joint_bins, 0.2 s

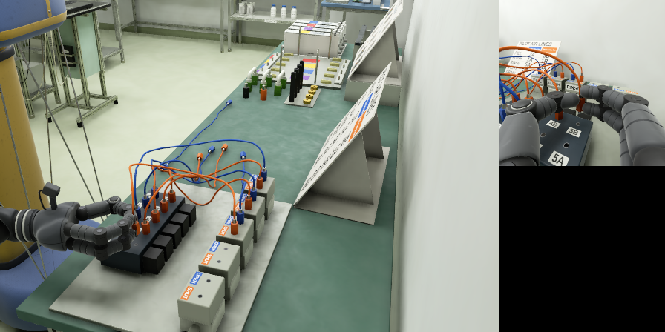R joints 31 74 -80 85 46 12 168, 805 -632 111, 95 31 0, 31 -95 2, 2, tips 0 -16 159, 15 6 161, -15 12 161. Torso joints 843. Camera 1177 -1232 622, -22 84 -49, 97 26 2

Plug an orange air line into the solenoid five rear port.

128 127 128 127 128 128 128 0 128 128 128 128 128 128 128 128 128 128
